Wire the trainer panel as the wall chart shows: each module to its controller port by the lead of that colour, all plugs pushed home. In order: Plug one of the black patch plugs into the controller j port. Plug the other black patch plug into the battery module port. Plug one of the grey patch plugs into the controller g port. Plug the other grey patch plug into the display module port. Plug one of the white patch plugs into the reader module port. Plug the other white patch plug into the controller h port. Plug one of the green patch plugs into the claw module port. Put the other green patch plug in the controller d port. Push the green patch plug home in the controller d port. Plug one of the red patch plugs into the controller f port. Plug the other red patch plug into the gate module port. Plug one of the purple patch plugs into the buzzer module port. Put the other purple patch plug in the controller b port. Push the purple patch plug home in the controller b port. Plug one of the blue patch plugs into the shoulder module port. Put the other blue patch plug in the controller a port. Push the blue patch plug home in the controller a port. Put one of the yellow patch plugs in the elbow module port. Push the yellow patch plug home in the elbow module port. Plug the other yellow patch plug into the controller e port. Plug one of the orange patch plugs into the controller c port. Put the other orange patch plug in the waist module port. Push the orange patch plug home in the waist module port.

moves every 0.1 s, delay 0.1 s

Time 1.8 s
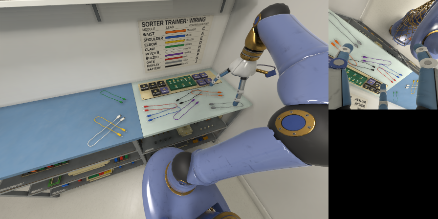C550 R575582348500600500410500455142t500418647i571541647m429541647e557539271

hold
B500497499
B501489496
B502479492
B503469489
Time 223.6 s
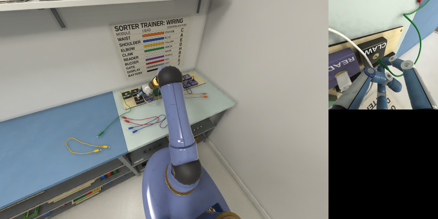C550 R449648409425566506434425505017t500527599i511500643m488500643e505562338

R500502500
hold
R500502500
hold
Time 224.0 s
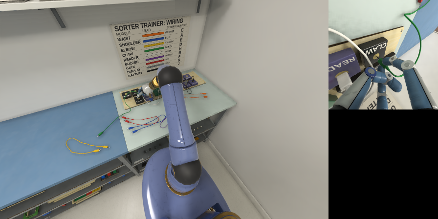C550 R449648409425566506434425505017t500527599i511500643m489501643e505562339

hold
hold
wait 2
R500499500
R500496500
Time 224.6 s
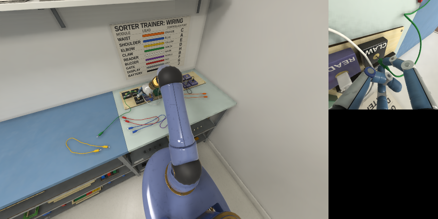C550 R449648409425566506434425505017t500527599i511500643m488501643e505562339

R499494500501500501500
R499494501502500501500
hold
hold
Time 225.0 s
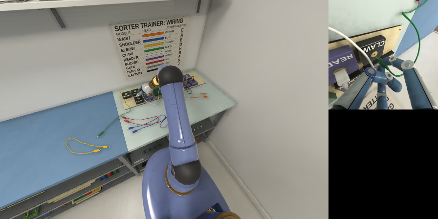C550 R449646409425566507434425504017t500527599i511500643m488501643e506561338

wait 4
R500501500
R500503500
R501505500
R501505500
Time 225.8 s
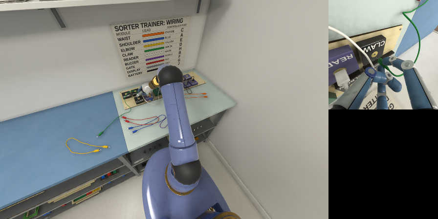C550 R449647409425566507434425504017t500527599i511500643m488501643e506561338

R501504500
hold
R500500500
hold
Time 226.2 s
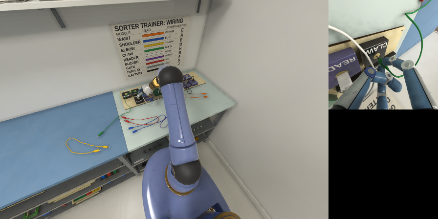C550 R449649410425566507434425504017t500527599i511500643m488501643e506562339

hold
Rt500501502i488499496m513499495
Ri485498492m515497492
hold
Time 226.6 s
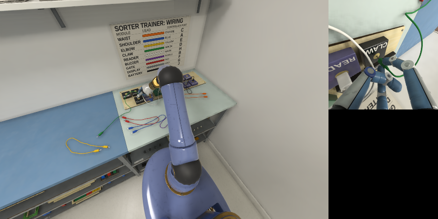C550 R449649410425566507434425504018t500527600i511500643m488501644e506562339

Rt500500499
Rt500499498
Rm515498492
hold
hold
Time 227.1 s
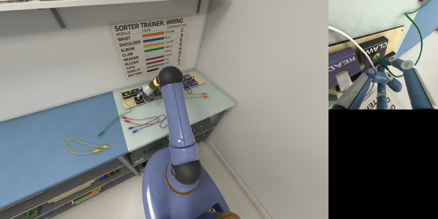C550 R449649410425566507434425504017t500527599i511500643m488500644e506562339

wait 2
R500502500
R500505500
R500507499
R500507499
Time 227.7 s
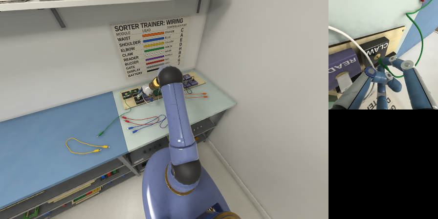C550 R449650410425566507434425504017t500527599i511500643m488500643e506562339

R500507499
R501508499500500500500
R500509499
R500509499
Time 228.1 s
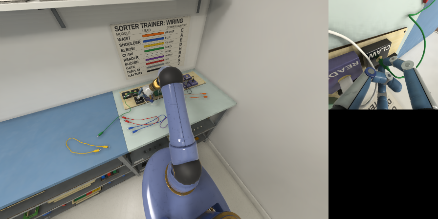C550 R450651410425565507435424504017t500527599i511502643m488502644e506563340

R500508500
hold
hold
R499500500
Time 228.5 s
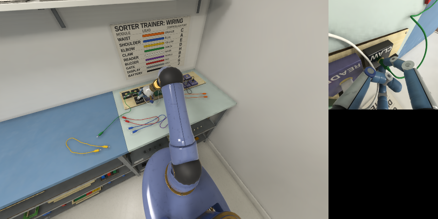C550 R450652409425565507435424504018t500527599i511503643m488503644e506564340

R498496500
R498496500
hold
hold
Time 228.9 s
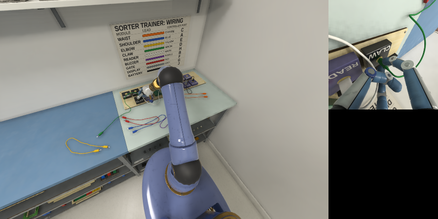C550 R449651409425566507434425504017t500527599i511500643m488500643e506563339

hold
Ri506504499m494504499
hold
Rt500501501m494504499
Rt500501502i507505500m493505500
Ri502505503m498504503
